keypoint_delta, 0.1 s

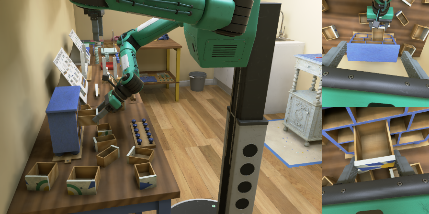R -271 493 1080, -75 65 -16, -21 0 98, 68. L -240 162 1105, 0 100 0, 7 0 -100, 110. Base. Camera 625, 0 39 92, 100 -1 0

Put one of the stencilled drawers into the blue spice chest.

R495500499498500510502500490 L500500500 B500500500
